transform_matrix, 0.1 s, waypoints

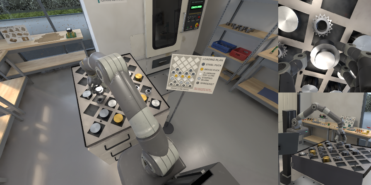R 738 151 135, 12 0 -99, 50 86 6, 68, tips 0 -46 176, 30 34 178, 0 46 178, -30 35 177. Base. Head -27 48. Camera 12 121 797, 60 -31 -74, -45 -89 0
matrix: -0.856 0.502 0.124 0.738 0.506 0.862 -0.001 0.151 -0.108 0.062 -0.992 0.135; gripper: 0.068; thumb: 0.000 -0.046 0.176; index: 0.030 0.034 0.178; middle: 0.000 0.046 0.178; ring: -0.030 0.035 0.177
base: 0.000 0.000 0.000
head: -0.472 0.834

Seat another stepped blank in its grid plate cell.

matrix: -0.861 0.492 0.128 0.685 0.496 0.868 -0.004 0.201 -0.113 0.060 -0.992 0.135; gripper: 0.054; thumb: 0.000 -0.015 0.168; index: 0.030 0.021 0.175; middle: 0.000 0.023 0.174; ring: -0.030 0.023 0.174
base: 0.000 0.000 0.001
head: -0.460 0.827
